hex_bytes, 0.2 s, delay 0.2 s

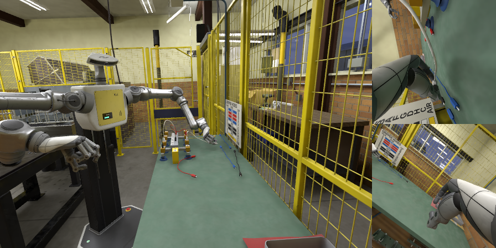R -330 258 583, 47 88 9, 86 -48 16, 12, tips 16 30 122, 18 71 124, 7 47 80, -11 43 71. L 204 470 1359, 72 58 -39, 46 3 89, 2, tips 17 -37 122, 19 -63 124, 7 -48 75, -10 -44 67. Base. Camera 1369, -1 22 98, 100 4 0

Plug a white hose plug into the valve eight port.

800800800800800800E1D8008008008008008008008008008008008007BB7E679F7988477C9FFF8008008008008008008007FF7F48008007F2800800800
